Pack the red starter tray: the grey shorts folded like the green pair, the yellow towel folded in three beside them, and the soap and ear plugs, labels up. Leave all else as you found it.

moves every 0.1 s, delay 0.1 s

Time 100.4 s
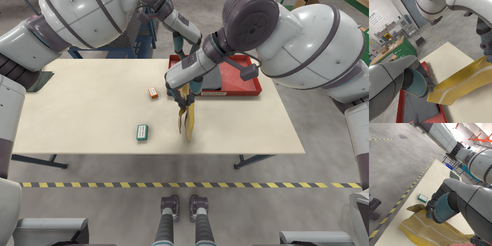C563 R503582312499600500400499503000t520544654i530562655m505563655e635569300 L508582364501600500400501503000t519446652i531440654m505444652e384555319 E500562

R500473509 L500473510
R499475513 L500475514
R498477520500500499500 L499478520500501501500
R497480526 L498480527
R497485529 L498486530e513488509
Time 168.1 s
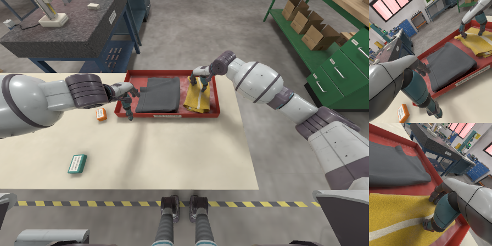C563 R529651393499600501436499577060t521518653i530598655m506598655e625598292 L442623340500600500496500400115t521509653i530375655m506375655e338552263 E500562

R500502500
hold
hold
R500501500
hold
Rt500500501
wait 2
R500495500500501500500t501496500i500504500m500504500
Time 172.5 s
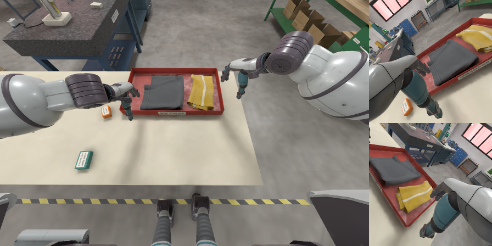C563 R562611353500600500461500592100t521497653i530618655m506618654e662573259 L442623340500600500496500400115t521509653i530375655m506375655e339552263 E500562

B477531500
B475534500
B473536501
B471538501
B471539500
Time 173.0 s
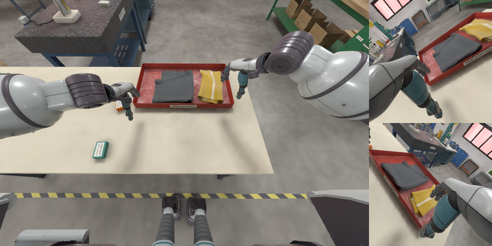C563 R562611354500600500461500592100t521497653i530618655m506618654e663573260 L442623340500600500496500400115t521509653i530375655m506375655e340552264 E500562

B470540500
B471540500
B471539500
B472537500
B473535500
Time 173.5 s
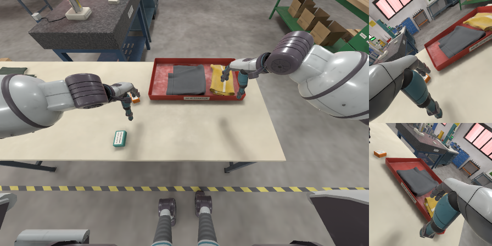C563 R562611354500600500461500592100t521497653i530618655m506618654e663573260 L442623340500600500496500400115t521509653i530375655m506375655e340552264 E500562

B476533500
B478530500
B480526501
B483522501
B487518500
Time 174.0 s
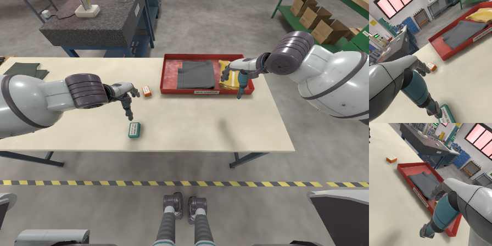C563 R562611354500600500461500592100t521497653i530618655m506618654e663573259 L442623340500600500496500400115t521509653i530375655m506375655e339552264 E500562

B490514499
B493509500
hold
hold
hold
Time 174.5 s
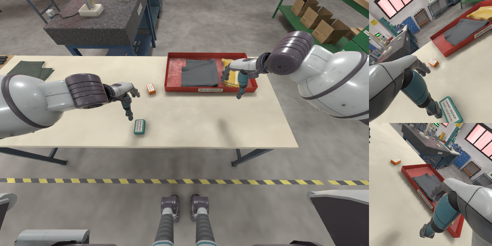C563 R562611354500600500461500592100t521497653i530618655m506618654e661573259 L442623340501600500496500400115t521509653i530375655m506375655e338552263 E500562

hold
hold
hold
L499502497
L500505494500499500500
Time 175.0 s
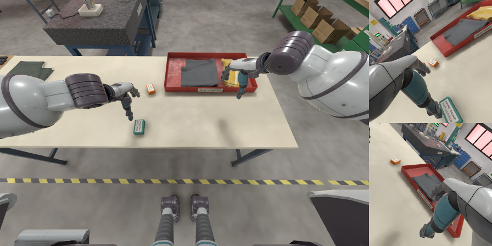C563 R562611354500600500461500592100t521497653i530618655m506618654e661573259 L442623340500600500496500400115t521509653i530375655m506375655e338552263 E500562

L500509491500498500500
L500511490500498500500
L499513488500498500500
L499515487500498500500
L500517486500498500500
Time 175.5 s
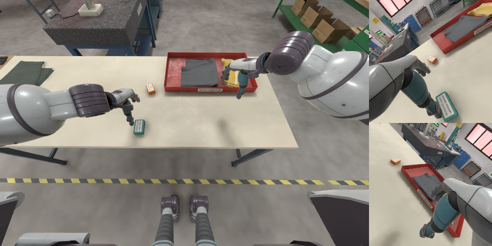C563 R562611354500600500461500592100t521497653i530618655m506618654e661573259 L441628335500600500500500400115t521509653i530375655m506375655e337553261 E500562

L500518486500498500500
L500521486500498500500
L500522487500498500500
L500523489500498500500
L500522491
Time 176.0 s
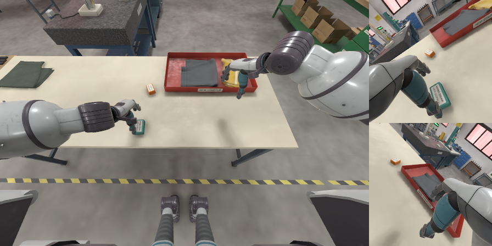C563 R562611354500600500461500592100t521497653i530618655m506618654e661573259 L441639328500600501503501400115t521509653i530375655m506375655e337557259 E500562

L501522494500499500500e502507503
L501520497
L501518499
L500516499
L499513499
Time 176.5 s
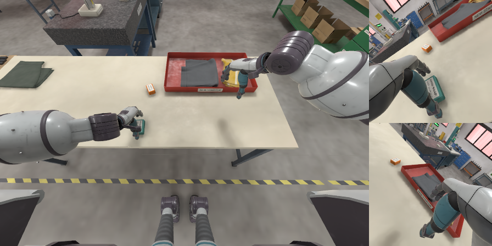C563 R562611354500600500461500592100t521497653i530618655m506618654e661573259 L441649326500600501504501400115t521509653i530375655m506375655e338561259 E500562

L499510500
L500506500
hold
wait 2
Lt500496501i500502500m500502500
Lt500492501i500506500m500506500
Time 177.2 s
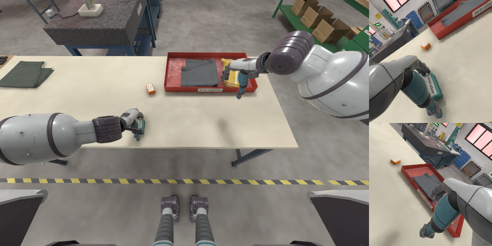C563 R562611354500600500461500592100t521497653i530618655m506618654e661573259 L441653326500600501504501400114t521509653i530375655m506375655e339563260 E500562

Lt500489500i500509499m500509499
Lt500490500i500510500m500511500
Lt500492499i500510500m500511500
Lt500492499i500510500m500511500
Lt500491500i500510500m500510500
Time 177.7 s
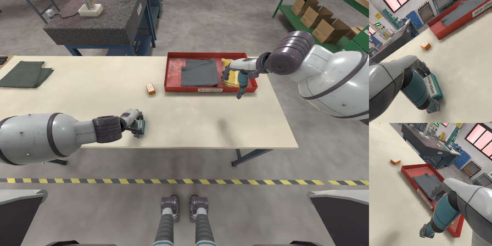C563 R562611354500600500461500592100t521497653i530618655m506618654e661573259 L441653326500600501504501400086t521495653i530389655m506389655e339563260 E500562

Lt500497500i500501500m500501500
Lt500492501i500502501m500501500
Lt501485500i500506500m500502499
hold
Li500509500m500505500
Lt500487500m500506500
hold
